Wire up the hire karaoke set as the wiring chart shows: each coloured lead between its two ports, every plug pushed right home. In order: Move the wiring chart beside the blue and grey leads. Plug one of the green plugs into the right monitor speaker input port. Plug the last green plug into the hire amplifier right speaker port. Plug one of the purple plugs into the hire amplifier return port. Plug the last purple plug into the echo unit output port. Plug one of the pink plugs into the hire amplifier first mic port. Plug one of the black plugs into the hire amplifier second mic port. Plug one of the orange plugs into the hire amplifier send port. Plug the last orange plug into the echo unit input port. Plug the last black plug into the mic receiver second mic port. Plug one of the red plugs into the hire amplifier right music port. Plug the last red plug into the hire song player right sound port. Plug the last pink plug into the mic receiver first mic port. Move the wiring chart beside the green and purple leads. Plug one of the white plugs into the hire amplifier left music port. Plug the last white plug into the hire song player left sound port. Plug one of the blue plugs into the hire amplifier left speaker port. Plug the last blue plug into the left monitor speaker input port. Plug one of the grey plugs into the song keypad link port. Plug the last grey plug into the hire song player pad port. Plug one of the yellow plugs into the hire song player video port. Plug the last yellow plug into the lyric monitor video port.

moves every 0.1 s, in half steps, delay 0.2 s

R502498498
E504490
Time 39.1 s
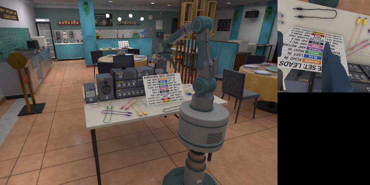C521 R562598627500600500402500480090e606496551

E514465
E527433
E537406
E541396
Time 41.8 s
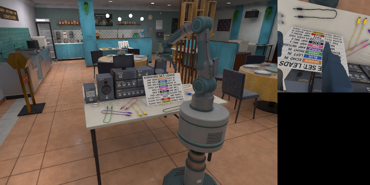C521 R562598627500600500402500480090e606496551

hold
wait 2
E499499
E494486
E484461
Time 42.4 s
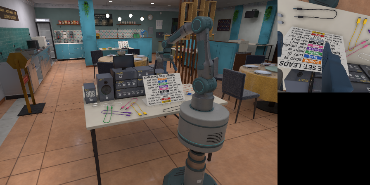C521 R562598627500600500402500480090e606496551

E471428
E458395
E447369
E440352
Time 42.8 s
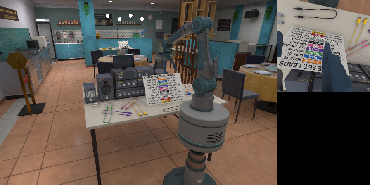C521 R562598627500600500402500480090e606496551

E438348
E442356
E450376
E462405
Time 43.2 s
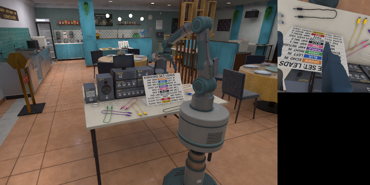C521 R562598627500600500402500480090e606496551

E476441
hold
hold
hold
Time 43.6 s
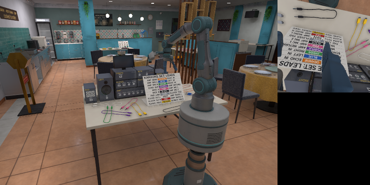C521 R562598627500600500402500480090e606496551

hold
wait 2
R519496506500492500500
R539496517500484500500
R563496531500476500500
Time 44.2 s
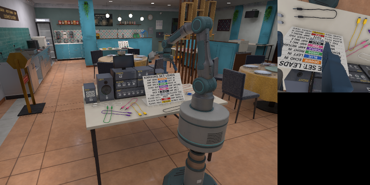C521 R562598627500600500402500480090e606496551

R576496541500470500500
R580496545500466500500
R579496546500466500500
R577496542501466498500
